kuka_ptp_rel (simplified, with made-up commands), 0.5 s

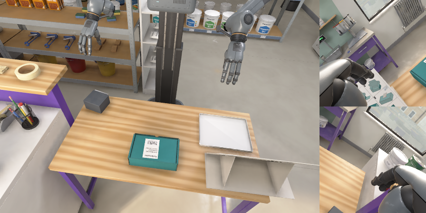R joints -26 54 10 141 30 -72 42, 431 -379 1200, 5 -1 -100, 98 -21 5, 96, tips 17 -13 122, 29 105 124, 6 107 125, -18 107 121. L joints 63 94 -80 123 48 -39 63, 587 294 1238, 9 -2 -100, -99 10 -9, 96, tips 17 13 122, 29 -106 123, 6 -107 125, -18 -107 121. Torso joints 918. Base. Camera 1311 75 1752, -68 -6 -73, -13 99 3

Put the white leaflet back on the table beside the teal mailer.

R: PTP_REL {A1 1.87, A2 0.68, A3 -1.27, A4 -1.45, A5 0.24, A6 -0.22, A7 0.34}
L: PTP_REL {A1 0.31, A2 -1.66, A3 -0.17, A4 -1.90, A5 0.87, A6 -0.15, A7 -0.96}
SET_base({forward 28.1, left 0.0, turn_left 0.19})
